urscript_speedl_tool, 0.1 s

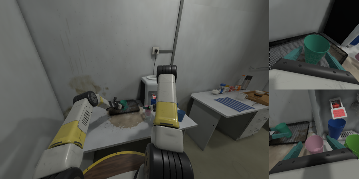R 153 577 824, -33 53 78, 92 0 39, 100. L -131 630 924, 47 49 74, 84 0 -54, 98. Camera 686, 0 41 91, 100 0 0

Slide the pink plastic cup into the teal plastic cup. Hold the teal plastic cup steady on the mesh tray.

speedl(in_tool([-0.003, 0.000, -0.003, 0.00, 0.00, 0.00]), a=5) # right
rq_move(102) # right
speedl(in_tool([0.000, -0.003, 0.004, -0.02, -0.02, 0.00]), a=5) # left
rq_move(109) # left
